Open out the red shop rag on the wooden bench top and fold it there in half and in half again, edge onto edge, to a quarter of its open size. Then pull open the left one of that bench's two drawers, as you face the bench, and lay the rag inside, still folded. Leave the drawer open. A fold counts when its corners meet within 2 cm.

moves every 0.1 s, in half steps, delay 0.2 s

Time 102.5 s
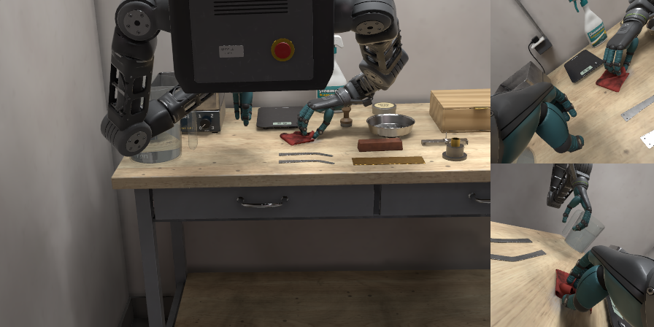C522 R543675761458590491412457481019t515529625i521564626m504563626r488565622e585607694 L493652730500600500496500400036t515479624i521428625m504427625r487428621e420636660

Rt500505500i500494500m500494500r500495500
R502498501t500505500i500494500m500494500r500495500
R502498501t500505500i500494500m500494500r500495500
Rt499505499i500493499m500494499r500495500
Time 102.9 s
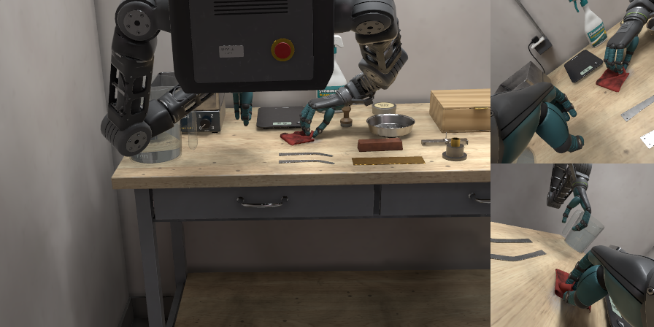C522 R544675761458590491412457481006t516535625i521557626m504556626r488559622e585606694 L493652730500600500496500400036t515479624i521428625m504427625r487428621e420636660

Rt499505500i500493499m500493499r500494500
Rt500506499i500494498r500494500
Rt500503499i499497499m500498499r500493500
Rt501510497i499493498m501496498
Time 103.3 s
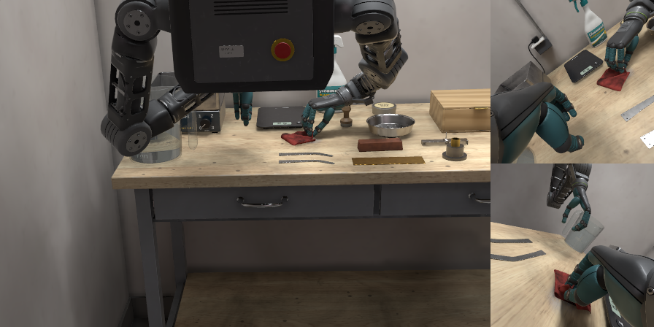C522 R544675761458590491412457481000t515537625i522552626m504550626r488552622e585606694 L493652730500600500496500400036t515479624i521428625m504427625r487428621e420636660

R501500498t502516495i499490497m501494497
R498496492500502500500t502519494i499489496
R495492485499506502500
R493492480500506504500i498489496m501493497
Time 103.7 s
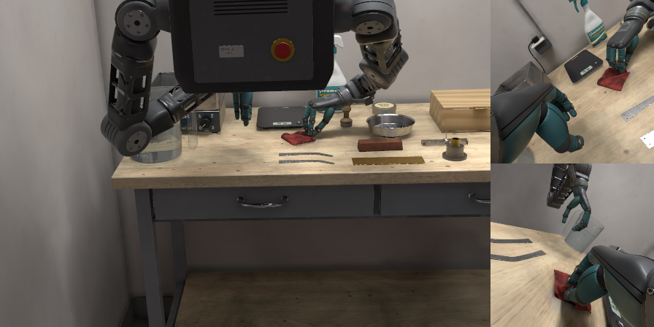C522 R544674761458590491412457481000t515537625i522550626m504549626r488547622e585606694 L493652730500600500496500400036t515479624i521428625m504427625r487428621e420636660

R490496481500506504500
R488500484500508504500
R490502485499508506500m500493496
R495504488
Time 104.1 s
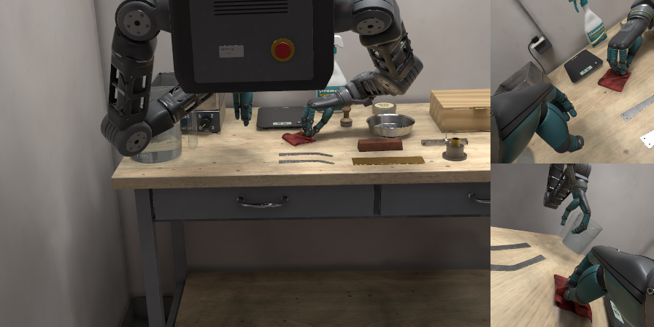C522 R542673758455589493412455485000t515538625i522550626m505549627r488546622e593611687 L493652730500600500496500400036t515479624i521428625m504427625r487428621e420636660

R501504494501504503500
R506504501
R511506502
hold
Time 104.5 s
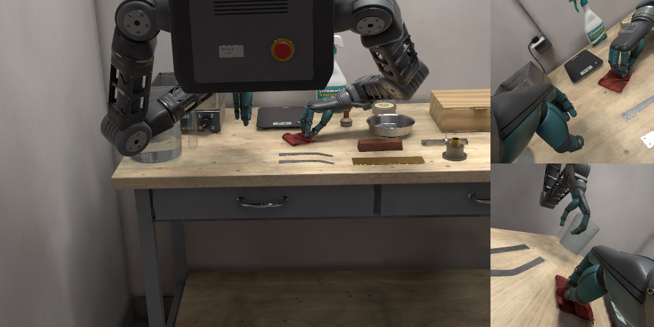C522 R541674756453588494413452489000t515538625i522550626m504549626r488546622e596614683 L493652730500600500496500400036t515479624i521428625m504427625r487428621e420636660

R502502501
R502500501
hold
R498496499498498499500 L499500497
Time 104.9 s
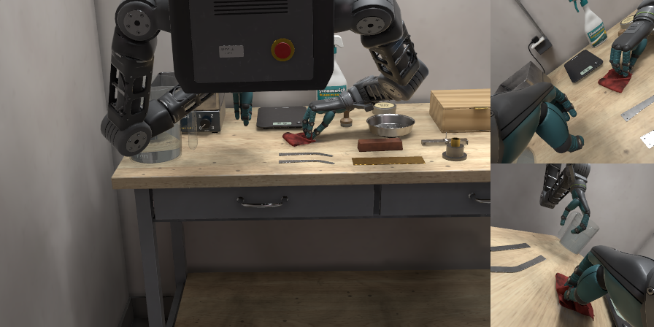C522 R542675756452588494413452489000t515538625i522550626m504549626r488546622e596614683 L493652730500600500496500400036t515479624i521428625m504427625r487428621e420636660

R489484496500496493500 L502498480503500499500
R478470490503492488500 L503494463
R474464485505490484500 L504494454504500500500
R471464486504490481500 L502494453504500500500
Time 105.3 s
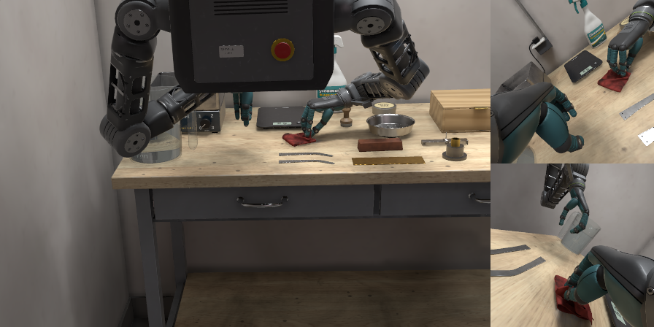C522 R541672756456589493412455487000t515538625i522550626m504549626r488546622e596613683 L494652728500600501496501400036t515479624i521428625m504427625r487428621e419636658

R466466487504492477500 L502494453504500500500
R461472487505494471500 L504494454504500500500e487500479
R460476486507496467500 L504494454504500500500
R458482485507496467500 L502494457503500499500
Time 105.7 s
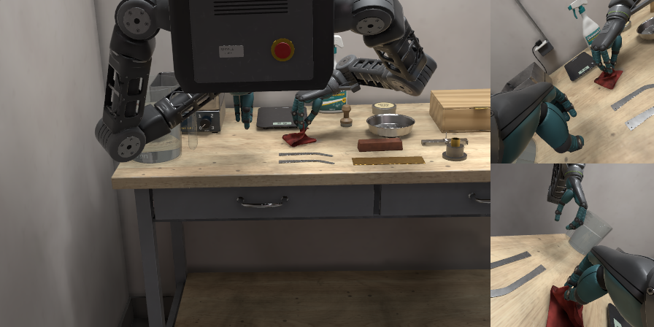C522 R535665752471596494407471480000t515538625i522550626m504549626r488546622e601611682 L494651717500600504496504400036t515479624i521428625m504427625r487428621e417637653

R459490483507496467500 L502498473
R456496484509496468500 L502500489500500500500
R458502485509496468500
R460506486509496468500
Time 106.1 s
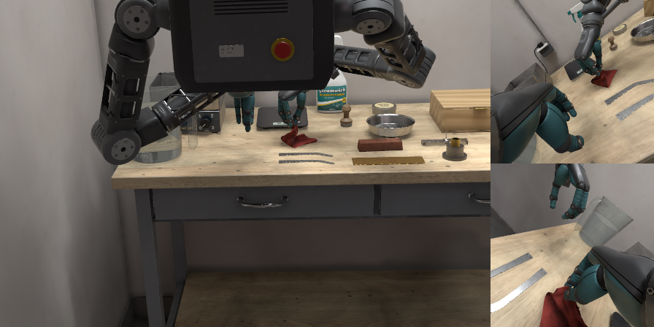C522 R527662749496600499403496476000t515538625i522550626m504549626r488546622e601607685 L495650710500600506495506400036t515479624i521428625m504427625r487428621e415637649

R464512486507496472500
R466516487508498475500
R470518487508500475500
R472516488507500476500
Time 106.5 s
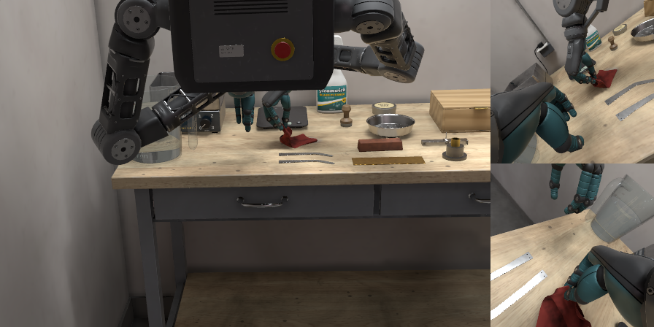C522 R519664746519598505405519474000t515538625i522550626m504549626r488546622e595605690 L495650710500600506496506400036t515479624i521428625m504427625r487428621e415637648

R482510494504500486500
R494504499
hold
R501500498500500500500
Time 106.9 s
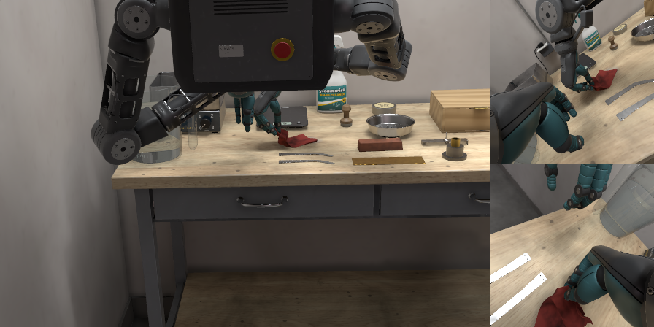C522 R515667745532594509409533475000t515538625i522550626m504549626r488546622e589605694 L495650710500600506496506400036t515479624i521428625m504427625r487428621e415637649

hold
hold
hold
R512490503498510511500
R526482503496518519500
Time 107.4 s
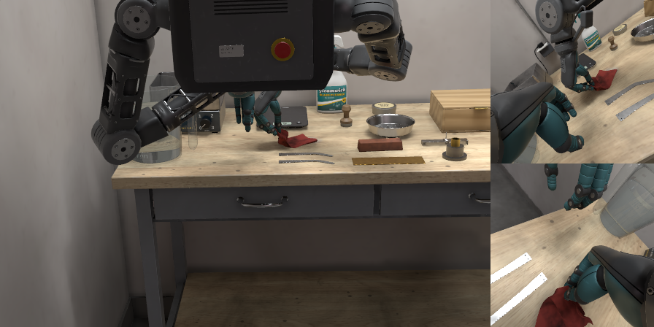C522 R515667745532594509409533475000t515538625i522550626m504549626r488546622e589605694 L495650710500600506496506400036t515479624i521428625m504427625r487428621e415637649

R533480503496522523500
R530482504495522525500
R528486504497522526500
R529490505498520527500
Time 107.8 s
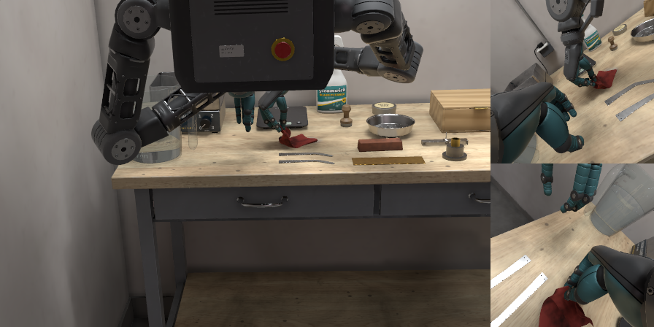C522 R519664745522598504404522485000t515538625i522550626m504549626r488546622e596606690 L495650710500600506495506400036t515479624i521428625m504427625r487428621e415637648

R529494505498520527500
R529496505498520527500
R528500507499516530500
R530506508503510532500
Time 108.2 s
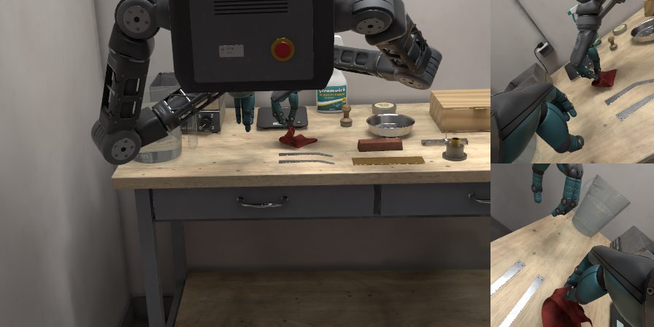C522 R525662746502600500400502500000t515538625i521550626m504549626r488546622e605608682 L495650710500600506495506400036t515479624i521428625m504427625r487428621e415637648

R532510509503508532500
R533512507502508529500e517514466
R520508505501506519500e511506481
R508504502500502507500
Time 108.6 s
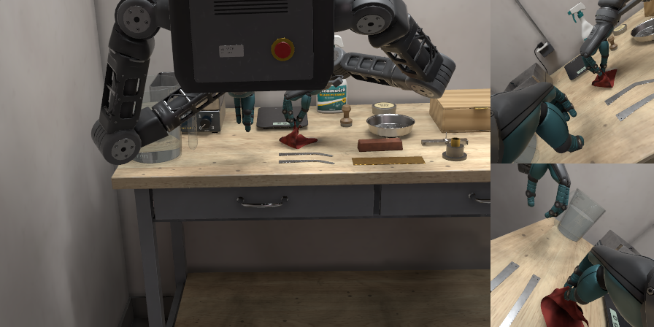C522 R530662748480598502403480509000t515538625i521550626m504549626r488546622e611611673 L495650710500600506496506400036t515479624i521428625m504427625r487428621e415637648

hold
hold
R500500500
hold
